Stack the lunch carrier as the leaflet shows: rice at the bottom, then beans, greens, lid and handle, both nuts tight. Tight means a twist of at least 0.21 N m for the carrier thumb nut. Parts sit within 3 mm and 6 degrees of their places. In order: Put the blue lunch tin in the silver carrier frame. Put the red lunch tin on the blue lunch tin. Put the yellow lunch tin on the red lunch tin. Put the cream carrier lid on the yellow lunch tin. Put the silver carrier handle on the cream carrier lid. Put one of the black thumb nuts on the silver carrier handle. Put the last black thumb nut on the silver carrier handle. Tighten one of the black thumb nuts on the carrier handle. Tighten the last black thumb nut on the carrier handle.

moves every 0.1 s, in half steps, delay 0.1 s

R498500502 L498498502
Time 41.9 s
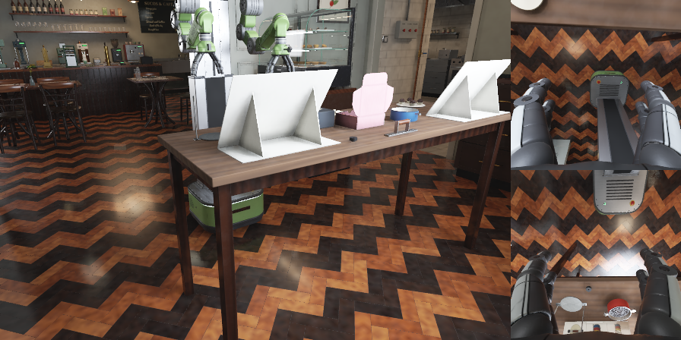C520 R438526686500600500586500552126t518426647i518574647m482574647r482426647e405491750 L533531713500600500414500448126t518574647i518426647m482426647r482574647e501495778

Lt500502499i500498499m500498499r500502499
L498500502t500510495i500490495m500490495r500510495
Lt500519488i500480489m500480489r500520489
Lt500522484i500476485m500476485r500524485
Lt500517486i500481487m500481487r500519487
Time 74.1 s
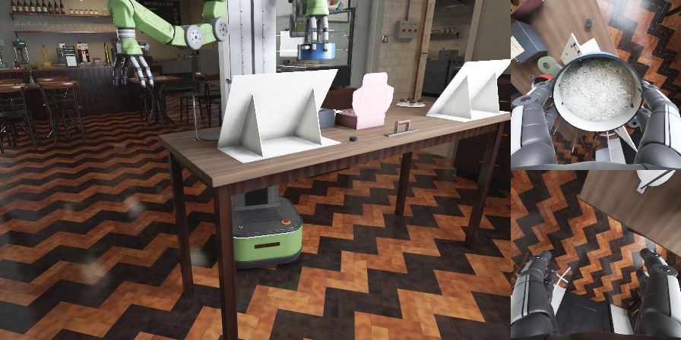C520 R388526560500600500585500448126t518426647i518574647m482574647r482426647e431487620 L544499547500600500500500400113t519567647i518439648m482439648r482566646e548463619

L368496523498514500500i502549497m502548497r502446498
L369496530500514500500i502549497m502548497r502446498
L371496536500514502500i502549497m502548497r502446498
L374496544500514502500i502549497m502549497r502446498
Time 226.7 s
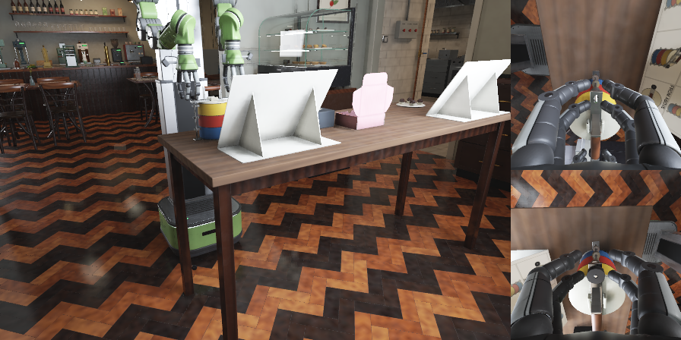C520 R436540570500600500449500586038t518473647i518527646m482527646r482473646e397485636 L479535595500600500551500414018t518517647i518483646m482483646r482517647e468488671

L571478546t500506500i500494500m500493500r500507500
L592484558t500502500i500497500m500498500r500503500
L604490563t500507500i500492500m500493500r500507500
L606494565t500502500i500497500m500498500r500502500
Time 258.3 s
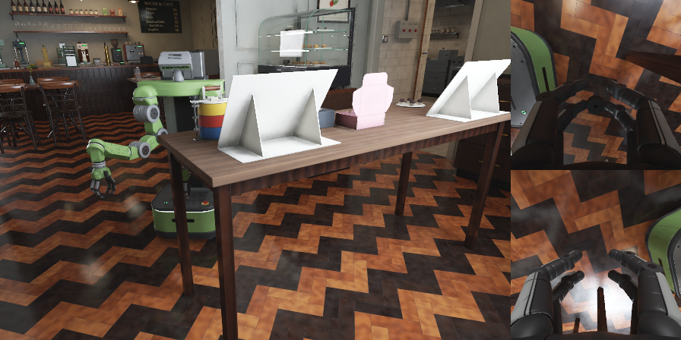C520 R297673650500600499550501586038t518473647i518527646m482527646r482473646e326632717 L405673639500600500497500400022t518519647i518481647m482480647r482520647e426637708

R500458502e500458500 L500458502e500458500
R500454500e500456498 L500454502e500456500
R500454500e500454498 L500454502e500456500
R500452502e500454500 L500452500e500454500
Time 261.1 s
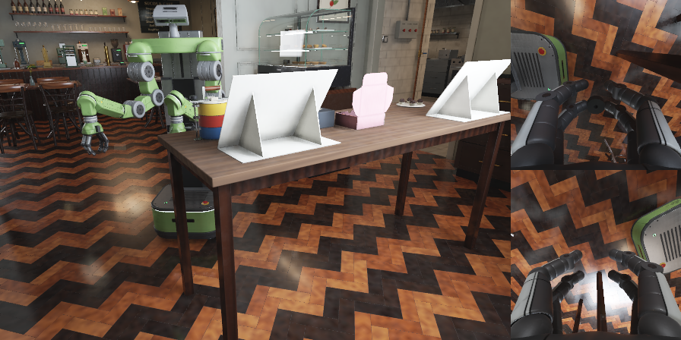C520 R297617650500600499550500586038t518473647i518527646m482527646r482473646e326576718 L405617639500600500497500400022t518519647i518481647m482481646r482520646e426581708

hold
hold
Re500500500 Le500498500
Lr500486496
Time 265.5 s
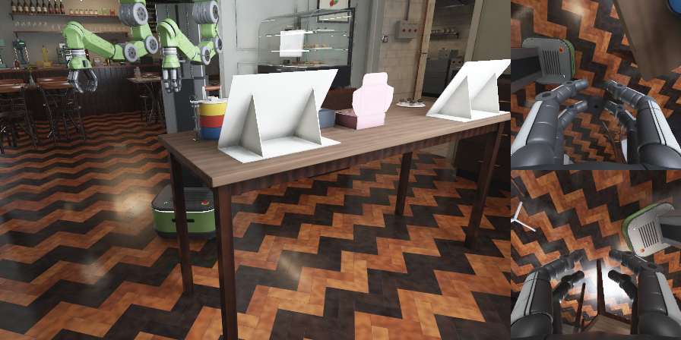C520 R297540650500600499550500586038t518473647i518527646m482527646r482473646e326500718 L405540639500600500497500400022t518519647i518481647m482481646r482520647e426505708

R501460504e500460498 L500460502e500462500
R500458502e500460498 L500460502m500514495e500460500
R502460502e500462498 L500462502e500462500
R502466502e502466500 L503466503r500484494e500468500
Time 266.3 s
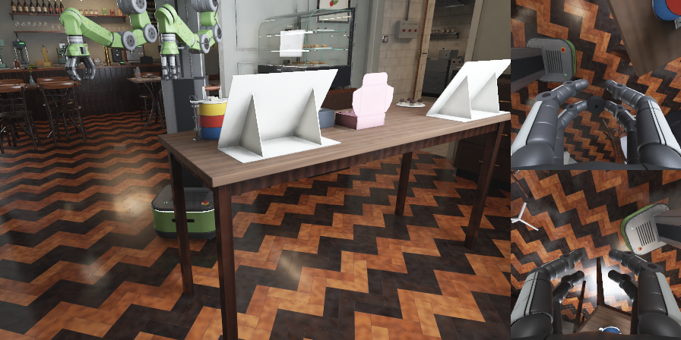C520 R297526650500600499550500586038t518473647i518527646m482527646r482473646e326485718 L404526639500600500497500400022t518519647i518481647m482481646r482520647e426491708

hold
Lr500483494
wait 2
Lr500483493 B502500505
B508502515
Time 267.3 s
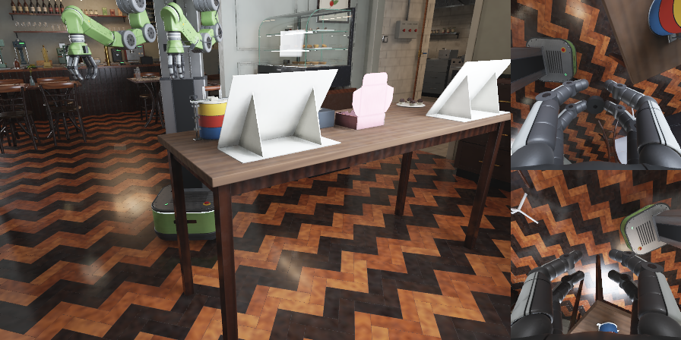C520 R306526639501600499544501590038t518473647i518527646m482527646r482473646e330485708 L414526637500600500505500400022t518519647i518481647m482480647r482519646e431491705

B539510573
B540511577
B540511578
Lm500516495 B540511577
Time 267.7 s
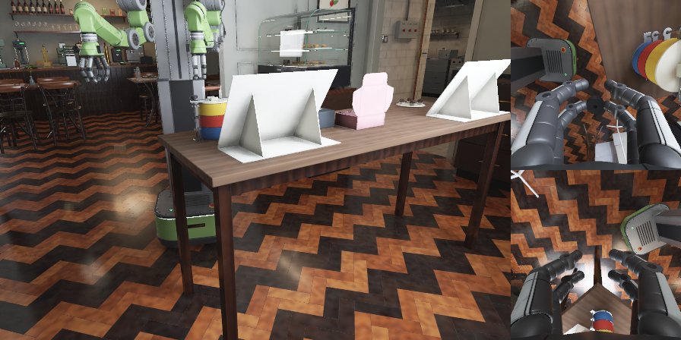C520 R340527605501600500522500597038t518473647i518527646m482527646r482473646e350485676 L446526627500600500527500404022t518519647i518481647m482480647r482519646e448491699

B537510573
B533509565
B528507555
Lr500484495 B523505542
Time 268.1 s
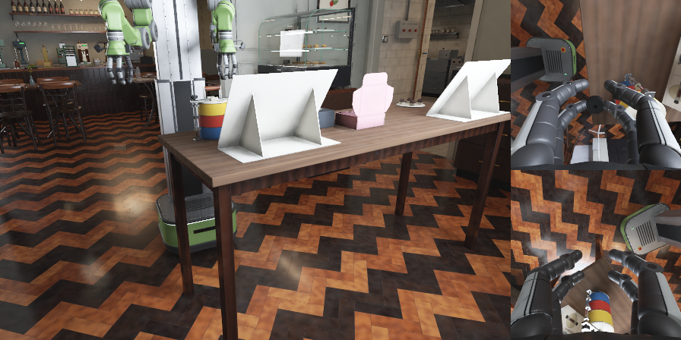C520 R375526584500600500502500600038t518473647i518527646m482527646r482473646e370485657 L474526627499600500546500411022t518519647i518481647m482480647r482519646e461491698

B515504529
Lm500517494 B507502514
hold
hold
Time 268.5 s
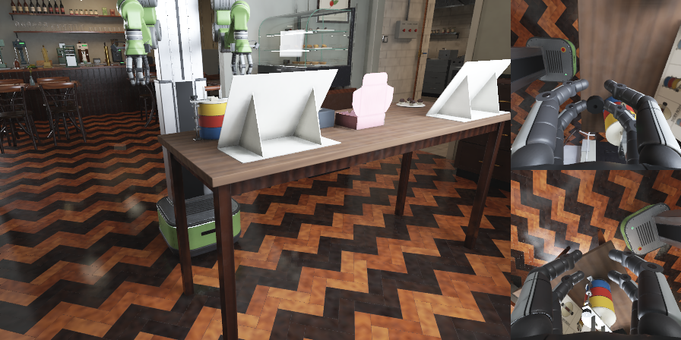C520 R389526578500600500495500600038t518473647i518527646m482527646r482473646e376485652 L485526628499600500552501415022t518519647i518481647m482480647r482519647e465491699

Lr500484494
hold
hold
hold
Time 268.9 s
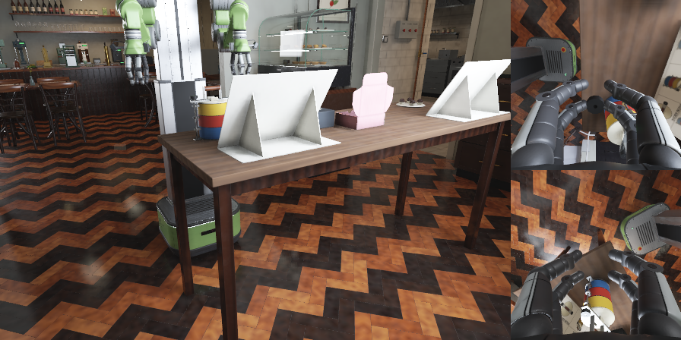C520 R387526579501600500495501600038t518473647i518527646m482527646r482473646e376485652 L484526629500600500552500415022t518519647i518481647m482480647r482519647e465491698

hold
Lm500517494
hold
hold
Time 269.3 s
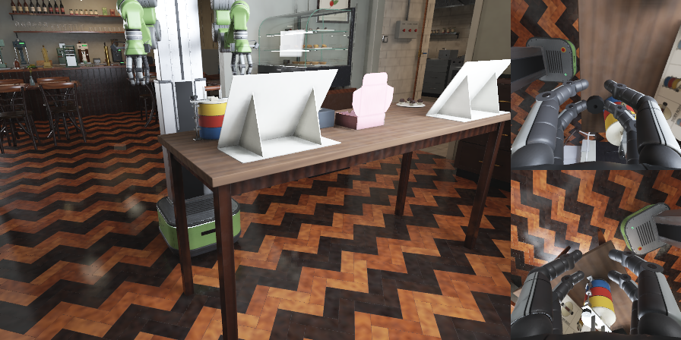C520 R388526578501600500495500600038t518473647i518527646m482527646r482473646e376485652 L484526628500600500552500415022t518519647i518481647m482480647r482519647e465491698

Lm500518493r500485494
hold
R512498499 L501496496
R540492497500496500500 L498488480
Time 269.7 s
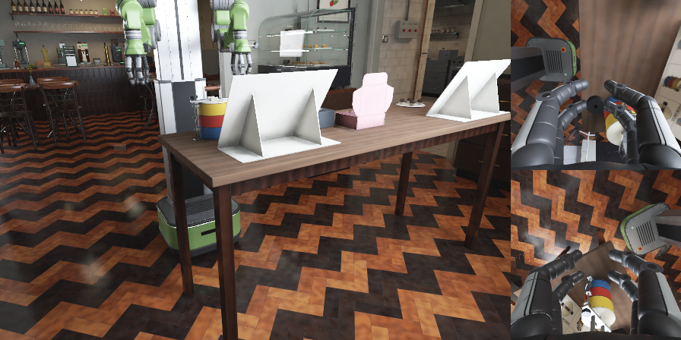C520 R388526579501600500495500600038t518473647i518527646m482527646r482473646e376485652 L484526628500600500552500415022t518519647i518481647m482481647r482519647e465491698

R576484492500490502500 L490482453r500484494e505476456
R607480485500480502500e520490479 L484488417500500498500e505464429
R627480481500474500500t500497500i500503500m500503500r500497500e551484454 L480498390e504462407
R637488479500468500500e560482448 L480508378498502500500e505470401
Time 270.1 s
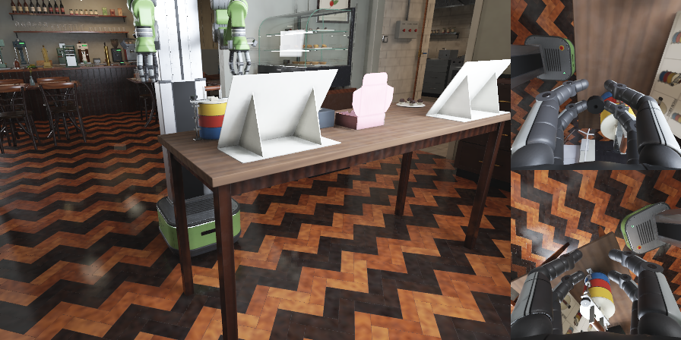C520 R401524576500600500489500599038t518473647i518527646m482527646r482473646e380483647 L482524619500600501552500415022t518519647i518481647m482481646r482519647e466486690

R635496479500462498500 L480514388
R619514484500456498500 L485516423
R594528492500458498500 L490516463
R557540500497470497500 L494512489
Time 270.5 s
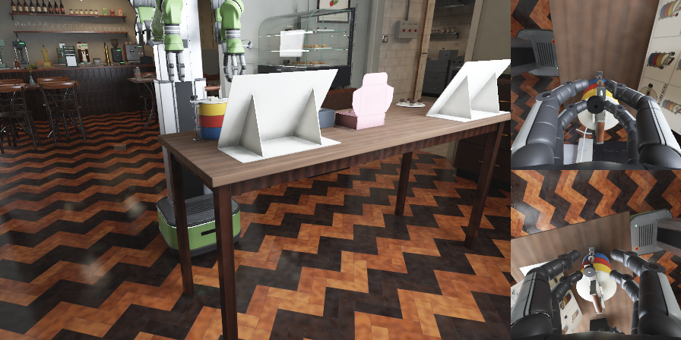C520 R428524571499600501464499593043t518470647i518530646m482530646r482470646e393480637 L478527597500600502551502414022t518519647i518481647m482481646r482519647e466481671

R526540505497482497500 L496506499
R507528505 L498502500
R502514502500496498500
Lm500517494
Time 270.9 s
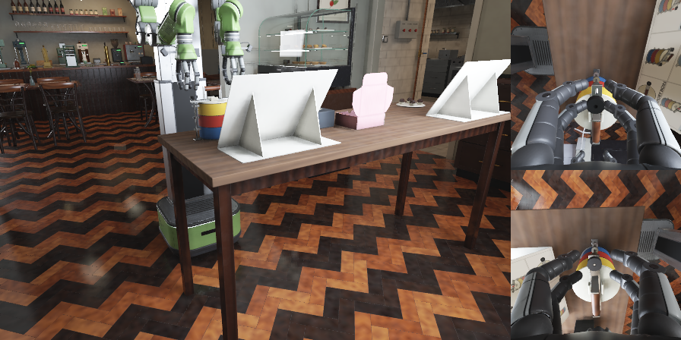C520 R436532570500600500450500586043t518470647i518530646m482530646r482470646e397483635 L477529595500600500551500414022t518519647i518481647m482481646r482519647e466482670

R500502500
Lr500483494
hold
R499498504
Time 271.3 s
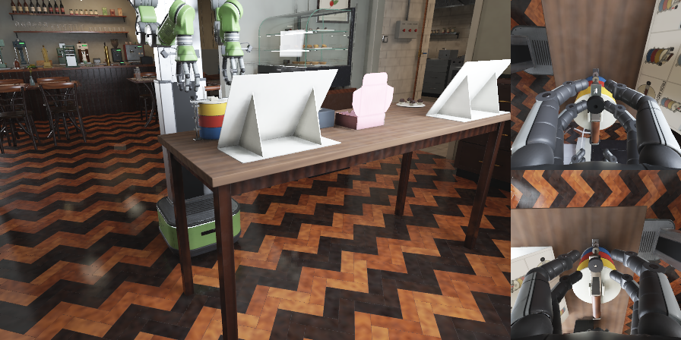C520 R436532570500600500449500586043t518470647i518530646m482530646r482470646e397483635 L477529594500600500551500414022t518519647i518481647m482481646r482519647e466482670

hold
hold
Lt500498500i500501500m500514496r500487496
R500502502498500500500 L500502502t500496499i500505499m500508498r500492498
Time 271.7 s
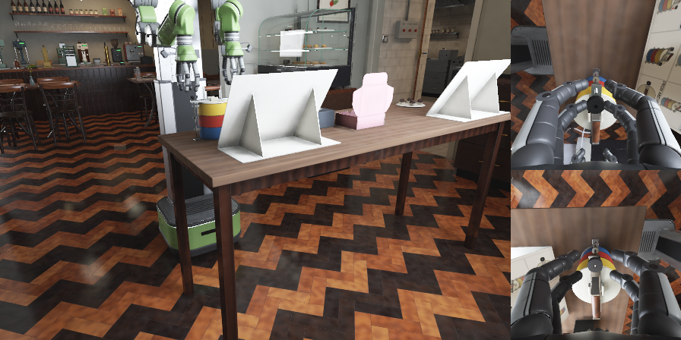C520 R436532570500600500449500586043t518470647i518530646m482530646r482470646e397484635 L477529595500600500551500414021t518519647i518481647m482481647r482519647e466482670

R500508502 L500506502t500492497i500511496m500512496r500488496
R498510502 L498508502t501500500i500501500m500503500r500497500
R498510502 L498508502t500502501i500497501
R498510502 L498508502m500504499r500496499
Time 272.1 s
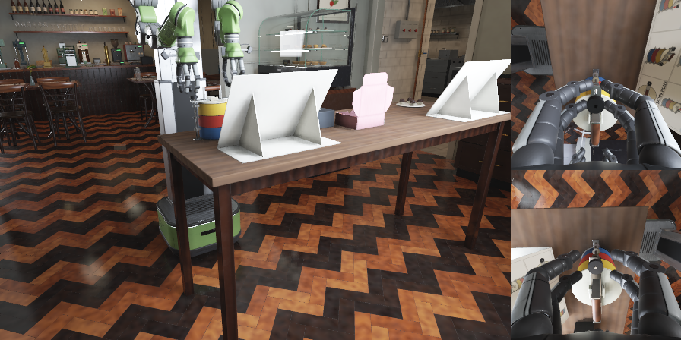C520 R436534570500600500449500586043t518470647i518530646m482530646r482470646e397485636 L477531594500600500551500414012t519515646i518487645m482480647r482520647e466483670

R500510502 L501508504m500505499r500494499
R500510502 L501508504m500506498r500494498
R500510502 L501508504r500493498
R499512504 L498508502m500507498
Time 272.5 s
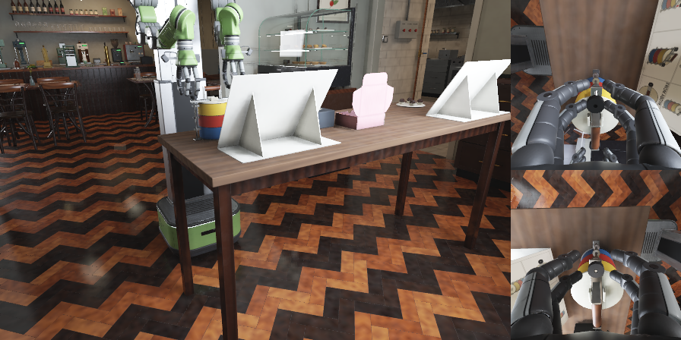C520 R436537570500600500449500586043t518470647i518530646m482530646r482470646e396486636 L477533595500600500551500414017t518517647i518483646m482480647r482520647e466484670

R498510502t500501500 L498508502m500508498r500493498
R498510502t500502500i500498500m500498500r500502500 L498508502r500492498
R500510502t500508498i500489498m500489498r500511498 L500508502m500509497
R501508504t500502500i500498500m500498500r500502500 L501508504r500491497
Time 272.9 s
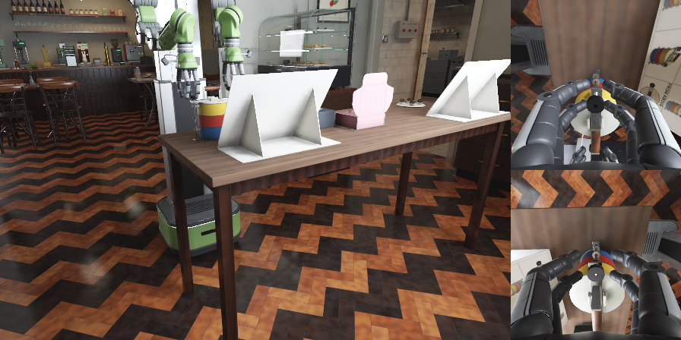C520 R436539570500600500449500586037t518473646i518527646m482527646r482473646e396487636 L477535594500600500551500414017t518517647i518483646m482480647r482520647e466485670

Rt500506498i500492498m500492498r500508498 L501508504m500510497r500490497
Rt500498501i500503501m500503501r500497501 L501510504
L498508502m500510497r500489497
L498508502m500511496r500489496
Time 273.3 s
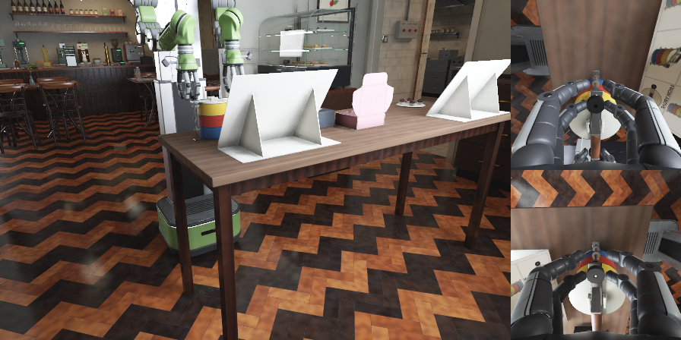C520 R436540570500600500449500586032t518475646i518524646m482524646r482476646e396488636 L477537595500600500551500414017t518517647i518483646m482480647r482520647e466486670

L498508502r500488496
L501508504m500512496
L501508504r500488496
L501508504r500487495
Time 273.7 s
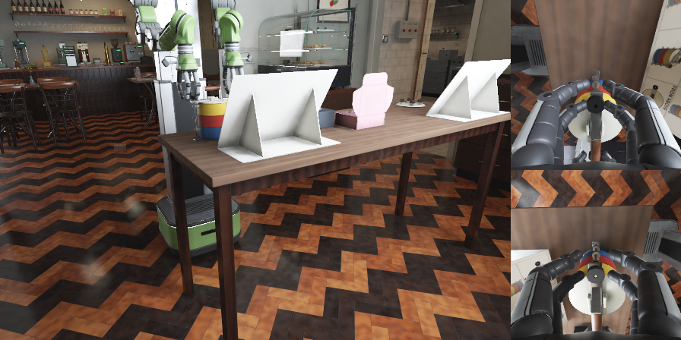C520 R436540570500600500449500586037t518474647i518526647m482526647r482474647e396488636 L477539595500600500551500414017t518517647i518483646m482481647r482520647e466487671

L498510502m500513496
Lr500486495
L501502504m500514496
Lr500486495
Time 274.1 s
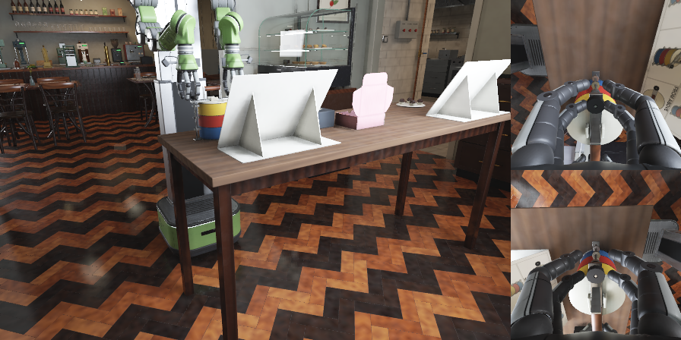C520 R436540570500600500449500586037t518474647i518526647m482526647r482473647e396488636 L477540594500600500551500414017t518517647i518483646m482481647r482519647e466488671

Lm500514495r500485495
Rt500501500i500499500m500499500 Lm500515495
R500500502t500505500i500495500m500495500r500505500 Lr500484495
L500500502502502500500
R498500502500504500500t500505500i500495500m500495500r500505500 L500500500502506500500m500516495r500483495
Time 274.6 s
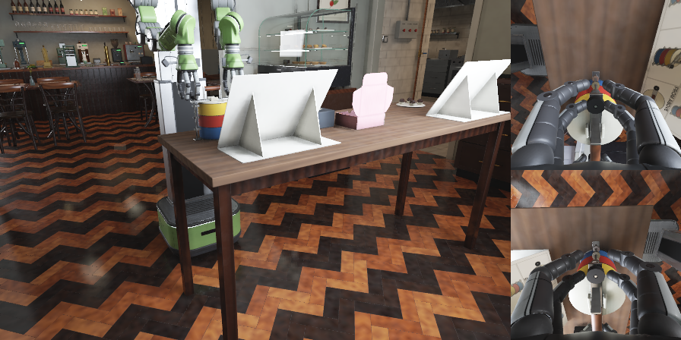C520 R436540570500600500449500586031t518476647i518524647m482524647r482476647e396488636 L477540594500600500551500414017t518517647i518483646m482481647r482519647e466488671

R499498504500506500500t500505500i500495500m500495500r500505500 L500500500500508498500
R497500507500530500500t500504499i500494499m500494499r500506499 L502500498500530498500m500517494r500483494
R496498511500562500500t500512495i500483493m500483493r500518493 L503502493500562500500r500483494
R495500515500592500500t500518492i500474488m500473487r500528487 L502502489500590500500m500518493
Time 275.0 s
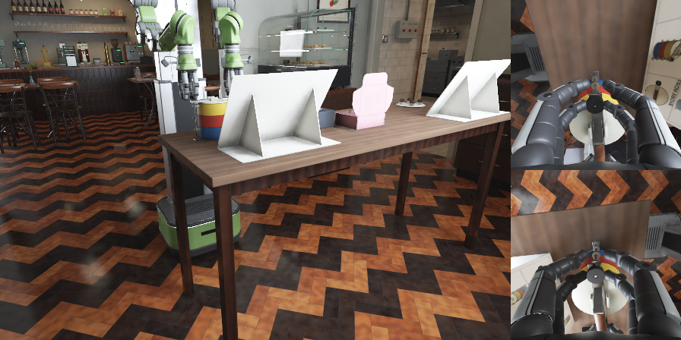C520 R436540571500600500469501595013t518485645i518514645m482519646r482480647e396489637 L478540593500600500531500405017t518517647i518483646m482480647r482519647e466486669

R498500519500606500500t500512495i500482492m500477490r500524490 L501502487500606500500r500482494
R500498518500598500500t500490505i500513506m500500501r500502501 L499500488500598500500m500519493
R501498514500578500500t500489505 L498500490500578500500t500501500i500499500
R502498510502550500500t500485503i500519505m500506501r500496500 L497500495498550500500t500507500i500493500m500513494r500488494
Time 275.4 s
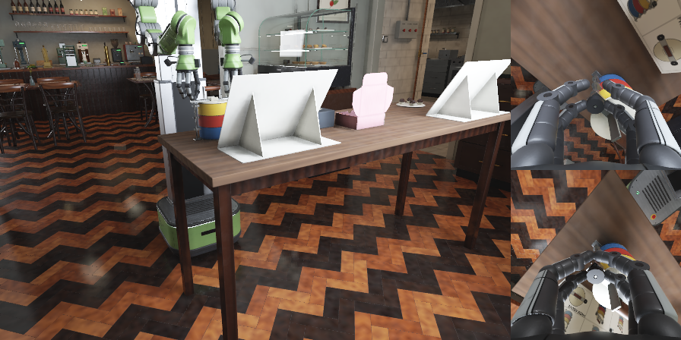C520 R436540574500600499534501594012t518485646i518513645m482520647r482479647e396493639 L478540590500600501466501406018t518517647i518483646m482480647r482519647e466482667

R501500506502524502500i500512501m500507500r500495499 L498500498498526500500t500508500i500492500m500510494r500491495
R500500500500484502500t500494500i500508500r500495499 L501502506500486500500m500510494r500493495
R496500493500442500500m500502500r500498500 L503500512500442498500m500509495r500494496
R497498488500406498500 L501498516500408498500m500508497r500495497
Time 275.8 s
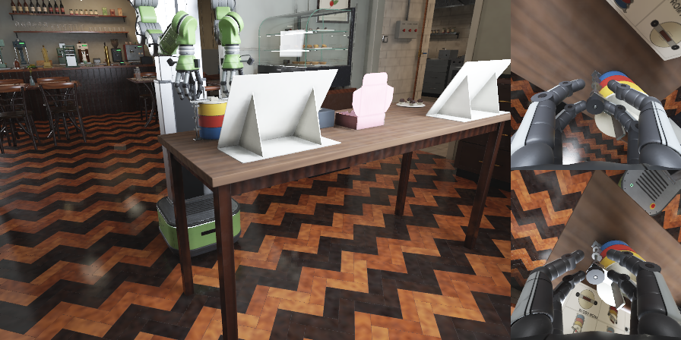C520 R436541573499600500527500596033t518475647i518525646m482526647r482474647e396492638 L478541591500600500473500404033t518525647i518476646m482480645r482519645e466483667

R499496486500386500500 L498496519498388500500m500507498r500495498
R503496485500378500500 L496496519500378500500m500506498r500496499
R507496484498376500500 L492498520500374500500m500505499r500497499
R510498488500376498500 L487498517500376500500m500504499r500498499
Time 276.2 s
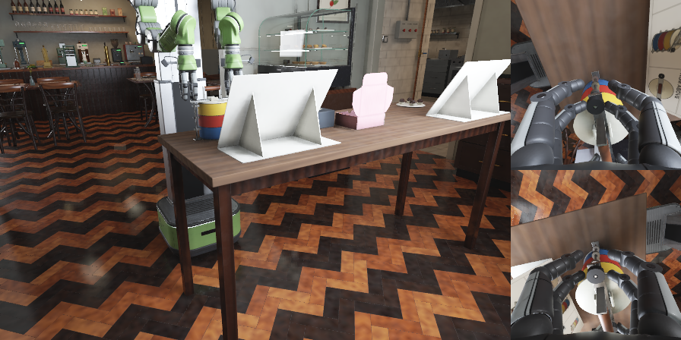C520 R436540570500600500447500585034t518475647i518525646m482525647r482475647e397488636 L477540594500600500552500415034t518525647i518475646m482480645r482520645e466488670

R512498491500376498500 L485498516500376500500m500503500r500499500
R513498493500384500500 L484498512500384500500m500502500r500499500
R514498497498398500500t500501500m500499500r500501500 L485498507500396500500t500499500r500500501
R512498499498428498500t500505500i500496500m500494500r500505500 L489498504500426500500t500495500i500505500m500498501r500502501
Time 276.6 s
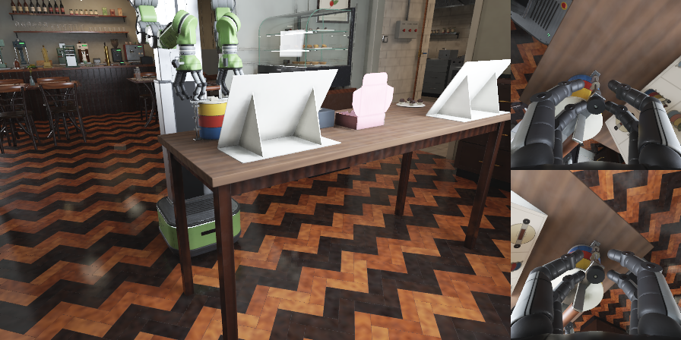C520 R439540568500600500402500520034t518475647i518525646m482525647r482475647e398483633 L474540596500600500598499480033t518525647i518475646m482480645r482522645e464492672

R507498503500462498500r500505500 L495498503500462500500m500497501r500502501
R497498503500510500500t500505500i500496501m500494500r500505500 L502498502500512502500t500495500i500505500m500497501r500502501
R489498504500558500500i500496501m500499500r500504500 L509500502500558502500t500497499i500504499m500504499r500496499
R485500507500594500500t500502499i500497499m500495498r500505498 L514500499500594500500t500488496i500517494m500519494r500481494
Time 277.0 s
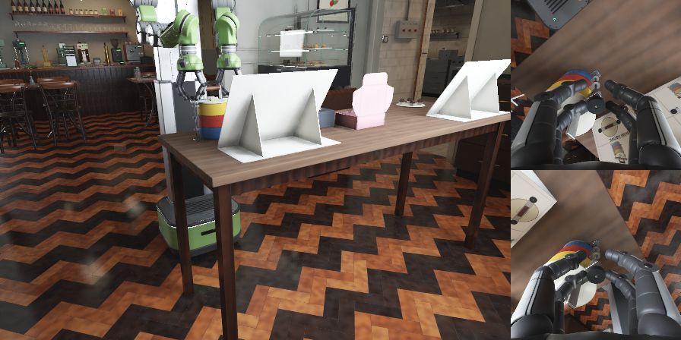C520 R439540568500600500402500521024t518481647i518521647m482521647r482479647e398484634 L474540596500600500598500478022t518519646i518481646m482478646r482523646e464492672

R484500512500614500500t500507497i500489496m500487495r500513495e491516508 L515500495500614500500t500499500i500501500m500504500r500496500
R485498514500622500500t500512495i500483493m500479492r500520492 L514498491500622500500t500497499i500505499m500507498r500493498
R487498517500624500500t500511496i500485494m500479492r500520492 L512498489500624500500t500505502i500493503m500501501r500497501
R492498518500624500500t500506498i500492496m500481492 L507500486500624500500m500503501
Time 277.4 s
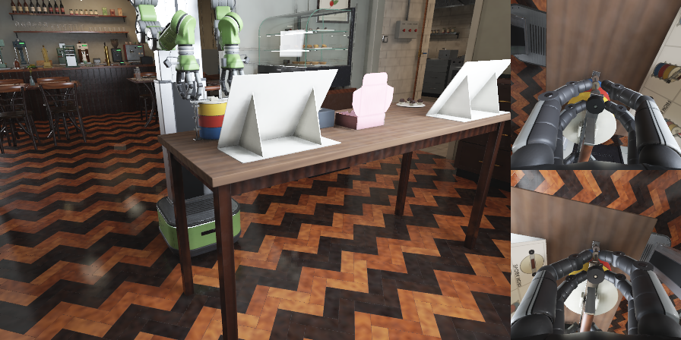C520 R436540570500600499450501586000t518492642i518506641m482518646r482480646e396488636 L477540594500600501550501413012t518515645i518487645m482480646r482521646e466487670

R494498520500624502500t500490504i500512505m500499500r500502500 L505498485498624500500r500496501
R498498519500616502500r500503501 L501498485498616500500m500504500r500495500
R502498518500604500500m500499500r500503500 L499500488498604498500t500501500m500505499
R501498514500574500500t500491501i500510502m500504500r500498500 L498500492498574498500t500507500i500493500m500499498r500501498
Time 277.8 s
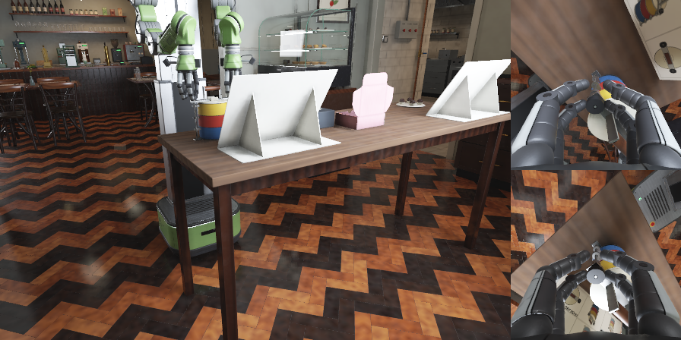C520 R436540573499600499520501598016t518483646i518516645m482520647r482479647e396492638 L478540591500600500479500402019t518517646i518483646m482479648r482521648e466484668

R500500508502538500500t500492501i500508501m500506500r500496499 L500500498500538500500t500507500m500497498r500503498
R500500500502488500500m500506500r500496499 L501500504500488500500i500494500r500504498
R499500494500442500500t500498500m500503500 L502498510500442500500t500502500m500497499r500504499
R497496488500406500500m500500499 L502498518500406500500m500498500r500502500
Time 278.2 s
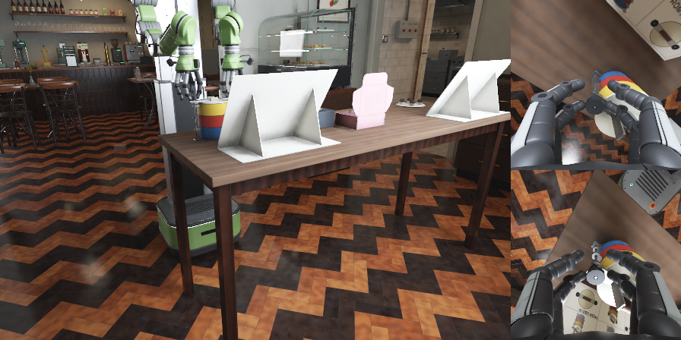C520 R436541574500600500535500594032t518475647i518524647m482526647r482476647e396493638 L477541590500600500465500406032t518524646i518476647m482476646r482523646e466482667

R499496486500386500500i500501500m500499500 L501498522500386500500r500501501
R503496485500378500500 L496498521500378498500m500500501
R507498486498376500500 L492498520500376498500
R510500488500376498500 L487498517500376500500
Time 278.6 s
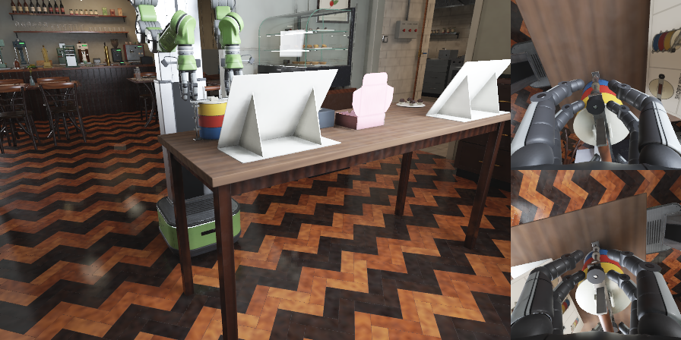C520 R436540570500600500457500590033t518475647i518525647m482525647r482475647e396489636 L477540594501600500543500410034t518525646i518475647m482475646r482525647e466487670

R514498489500376498500 L485500516500376500500
R515498493500384500500 L486500511500384500500
R516498499498398500500 L485498507500398500500
R510496500498428498500e505480497 L489498504500428502500e499506496
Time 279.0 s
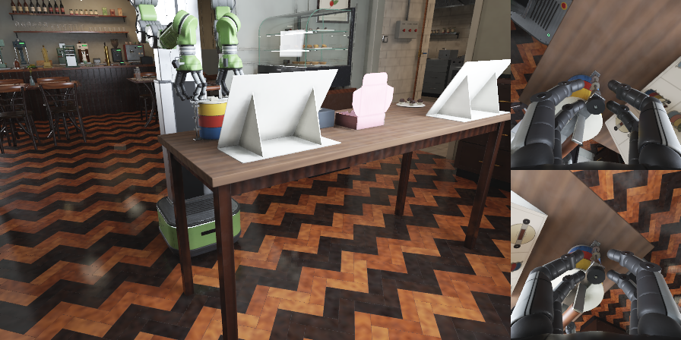C520 R439540568500600500402500520033t518475647i518525647m482525647r482475647e399484633 L474541596501600500598499480034t518525646i518475647m482475647r482525647e464492672

R503498503500466498500 L495498503500466500500
hold
L499500504500500500500
Ri500499500m500499500 Li500501500m500501500r500499500
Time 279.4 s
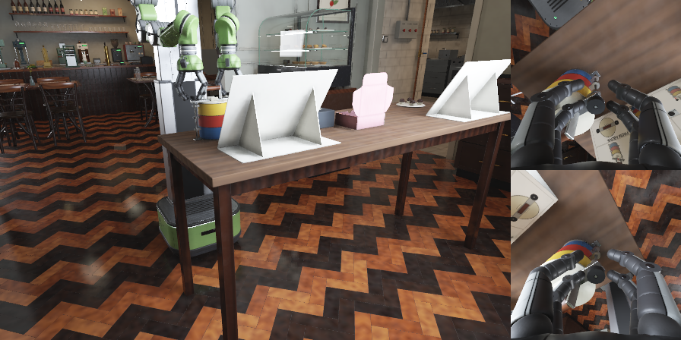C520 R440540568501600500400501505033t518475647i518525647m482525647r482475647e399482634 L474540596500600500600500495034t518525646i518475647m482475647r482525647e464493672

R500498502500498500500t500505500i500495500m500494500r500505500 L500498502t500495500i500505500m500505500r500495500
L500498502500498500500m500505500r500495500
R497498503500520500500t500505500i500495500m500494500r500505500 L504498501500520500500t500495500i500505500m500505500r500495500
R491500504498558500500t500501500i500498500m500498500r500501500 L509498502500558500500t500497499i500505498m500506498r500494498
R485500507498592500500t500506498i500490497m500489496r500510497 L514498499500592500500t500490496i500516494m500517494r500483494
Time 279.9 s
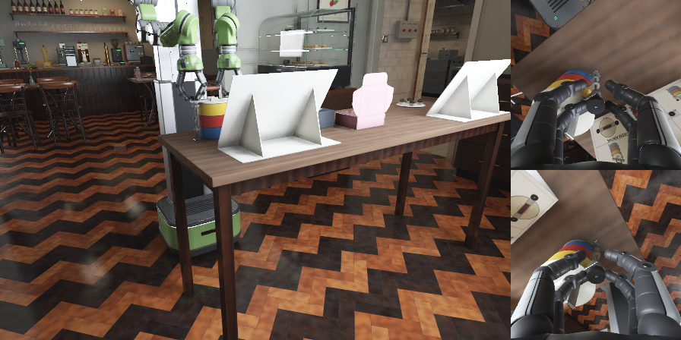C520 R440540568501600500400501509024t518480647i518520647m482521647r482478647e398482633 L474541596500600500600500491024t518520646i518480647m482479647r482521647e464492672

R484498512500614500500t500512495i500482492m500480491r500519492 L515498495500612500500t500483493i500525489m500527488r500473488
R485498514500622500500t500514494i500480490m500476489r500523490 L514498491500622500500t500485494m500527488r500473488
R487496517500624500500t500507497i500489495m500480492r500520492 L514496489500624500500t500494497i500509496m500524489r500476489
R492496518500624500500t500491505i500514507m500500501r500502501 L509496486498624500500t500510505i500485507m500501501r500499501
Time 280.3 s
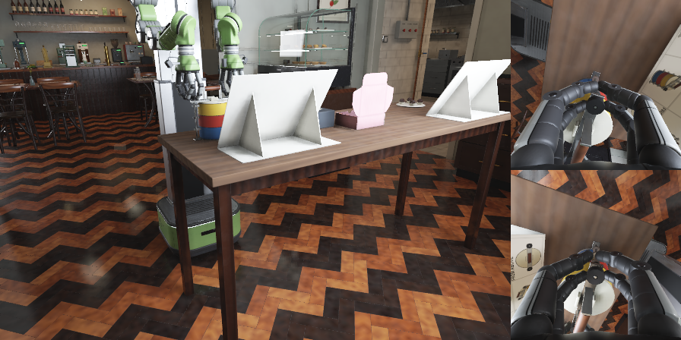C520 R436541570500600499441501581000t518492642i518504640m482518646r482480646e396488636 L477541594500600501559500419000t518508642i518497640m482481646r482519646e466488670

R496496519502624500500i500514507r500503501 L505496485498624500500
R498496521502616500500t500492503m500499500 L501496485498616500500i500487505m500503500
R502500518502604500500t500498500m500496499r500505499 L499500488500604500500m500505499
R503500514500574502500t500494500i500507500m500502499r500499499 L498500492500574500500t500506500i500493500m500499499r500503499
